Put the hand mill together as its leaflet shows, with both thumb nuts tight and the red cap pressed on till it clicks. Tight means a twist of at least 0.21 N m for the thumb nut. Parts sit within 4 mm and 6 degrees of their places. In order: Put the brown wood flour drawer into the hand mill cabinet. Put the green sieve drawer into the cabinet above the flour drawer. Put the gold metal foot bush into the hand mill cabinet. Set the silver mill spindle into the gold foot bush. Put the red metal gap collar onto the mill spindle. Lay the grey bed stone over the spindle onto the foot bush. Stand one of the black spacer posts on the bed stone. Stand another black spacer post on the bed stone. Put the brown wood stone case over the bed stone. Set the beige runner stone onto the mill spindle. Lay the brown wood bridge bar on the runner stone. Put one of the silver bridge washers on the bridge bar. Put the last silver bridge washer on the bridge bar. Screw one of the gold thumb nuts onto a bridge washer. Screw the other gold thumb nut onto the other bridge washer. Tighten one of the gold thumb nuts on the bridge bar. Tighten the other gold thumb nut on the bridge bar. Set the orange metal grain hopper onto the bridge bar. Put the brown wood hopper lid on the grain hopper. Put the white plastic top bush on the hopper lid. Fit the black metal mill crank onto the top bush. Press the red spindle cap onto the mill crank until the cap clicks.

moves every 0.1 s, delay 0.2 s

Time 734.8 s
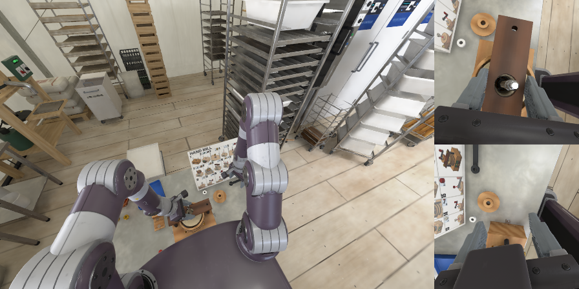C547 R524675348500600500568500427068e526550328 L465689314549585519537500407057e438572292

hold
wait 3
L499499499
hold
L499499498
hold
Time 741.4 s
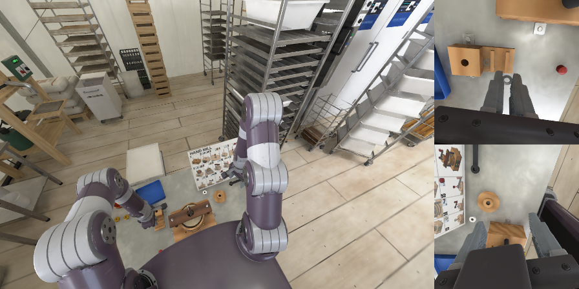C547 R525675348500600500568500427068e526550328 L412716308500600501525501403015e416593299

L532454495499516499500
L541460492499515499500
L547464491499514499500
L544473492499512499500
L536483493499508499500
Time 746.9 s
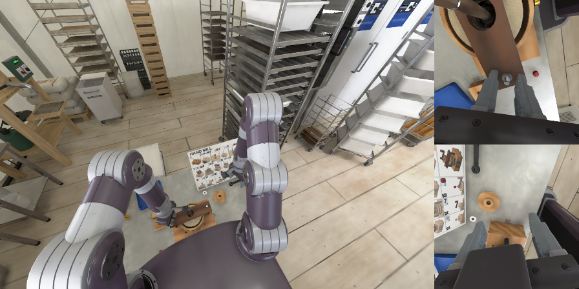C547 R525675348500600500568500427068e526550329 L442694305500600500486500401028e442568296

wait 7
L499489498
L497481499500499500500
L488487502500498500500
L477499506500496500500
Re499500500 L462504512500492500500e469505507
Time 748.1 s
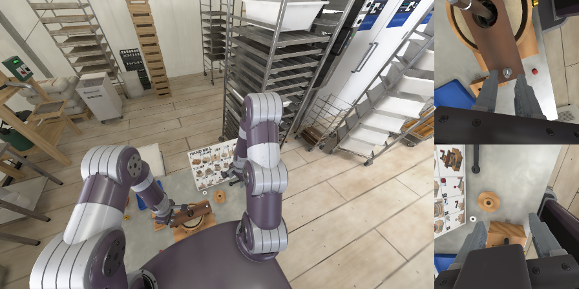C547 R524675348500600500568500427068e526550329 L439689305500600500487500401028e440563296

Re500501500 L452505515500488500500e461507508
L451509515500486500500e462511506
Re500500500 L455515513500486501500e468518502
L458523512499485502500e469527506
L464533510500485502490e472534511
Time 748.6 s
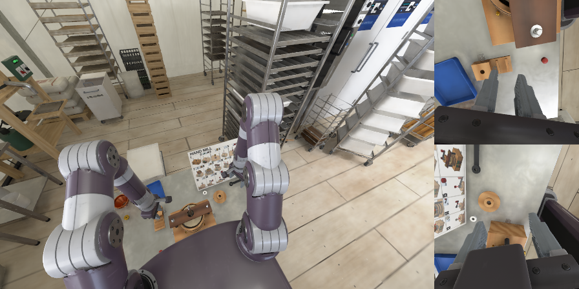C547 R525674348500600500568500427068e526550328 L420693312502600500506500400028e423567300

Re500502500 L480544505500486501500e481543514
L490549502501486501500
R500499498 L497551500501488501500
L501548499501490501500e495547514
L502539498501493500500e497539512
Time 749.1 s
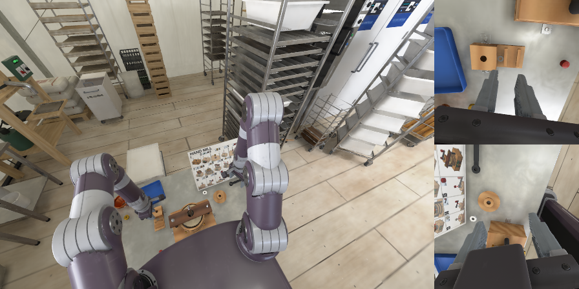C547 R525674348500600500568500427068e526550328 L409716316500600499531499405023e413590307

L502528498501496500500e498530508
L501515499
hold
hold
hold
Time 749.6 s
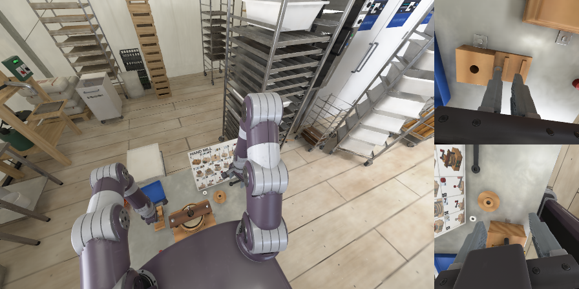C547 R525675348500600500568500427068e526550328 L409730315500600500538500407018e411603310

hold
L504503501
L509507502
L510508502
L509506502
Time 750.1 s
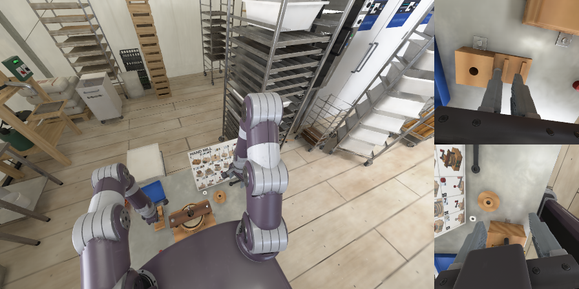C547 R525675348500600500568500427068e526550328 L410731316500600500538500407018e412603311

L506504501
R500499499 L502501500
hold
hold
hold
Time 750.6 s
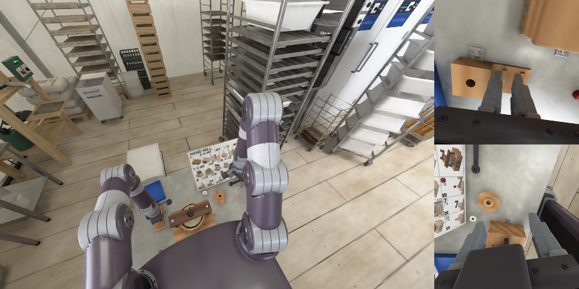C547 R525675348500600500568500427068e526550328 L413733317500600500538500407018e415606312

L500501499
L500504499
L500506499
L500506499
L500505499
L500505499
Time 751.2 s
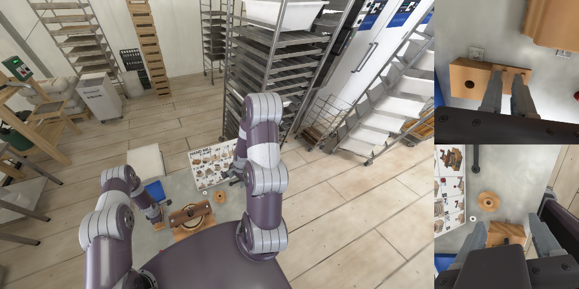C547 R525675348500600500568500427068e526550328 L413735317500600500537500407018e415609312

L501505499
L501505499
L500505500
L500505500
L500505499
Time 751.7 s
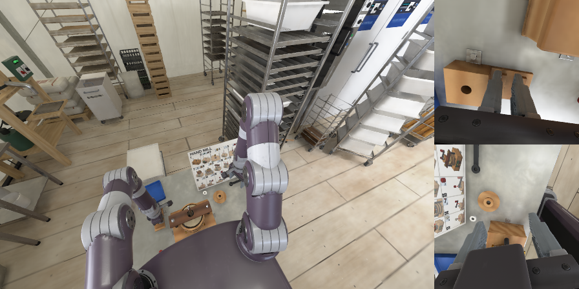C547 R525675348500600500568500427068e526550328 L413739317500600500537500407018e415612312

L500505499
hold
hold
hold
L500500499
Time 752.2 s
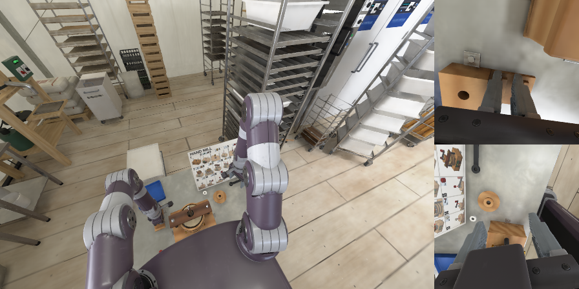C547 R525675348500600500568500427068e526550328 L413741317500600500537500407018e415614312

hold
L499501499
L500501499
L500501499
hold
L500501499
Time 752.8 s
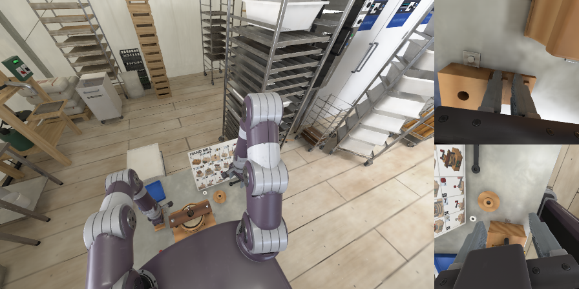C547 R525675348500600500568500427068e526550328 L413742317500600500537500407018e415615312

L500502499
L500499499
hold
hold
hold
